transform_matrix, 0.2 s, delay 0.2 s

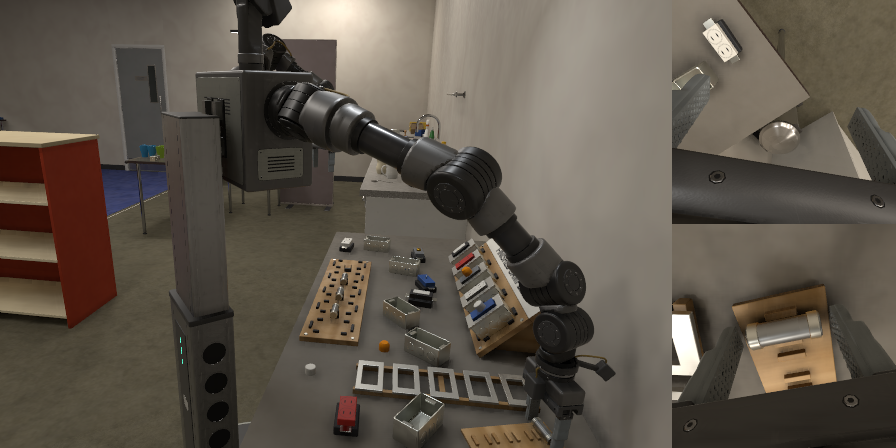R 293 -768 22, 0 0 -100, -41 -91 0, 70. L 501 386 318, 0 0 -100, 0 100 0, 110. Base. Camera -419 -1137 619, 52 80 -29, 84 -54 2
right matrix: 0.912 -0.411 -0.001 0.293 -0.411 -0.912 0.001 -0.768 -0.001 -0.001 -1.000 0.022; gripper: 0.070
left matrix: -1.000 -0.001 -0.001 0.501 -0.001 1.000 -0.001 0.386 0.001 -0.001 -1.000 0.318; gripper: 0.110
base: 0.000 0.000 0.000

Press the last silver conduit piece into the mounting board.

right matrix: 0.912 -0.411 0.000 0.293 -0.411 -0.912 0.001 -0.768 0.000 0.000 -1.000 0.022; gripper: 0.042
